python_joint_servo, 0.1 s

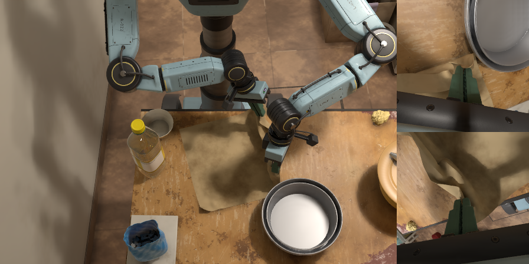R joints 62 5 -96 106 -135 71 -53, 307 135 89, 19 37 -91, -33 -85 -41, 2. L joints 65 41 -84 101 56 -73 132, 491 178 92, 29 -4 -96, 89 -36 28, 2. Torso joints 387. Camera 1078 71 1468, -45 -8 -89, -4 100 -7
right.servo_j([1.087, 0.089, -1.669, 1.850, -2.351, 1.247, -0.933])
right.gripper.move(0.002)
left.servo_j([1.135, 0.714, -1.467, 1.758, 0.972, -1.273, 2.297])
left.gripper.move(0.002)
torso.move(0.387)

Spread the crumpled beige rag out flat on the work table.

right.servo_j([1.035, 0.153, -1.623, 1.869, -2.354, 1.267, -0.784])
right.gripper.move(0.000)
left.servo_j([1.107, 0.636, -1.425, 1.682, 0.989, -1.318, 2.475])
left.gripper.move(0.005)
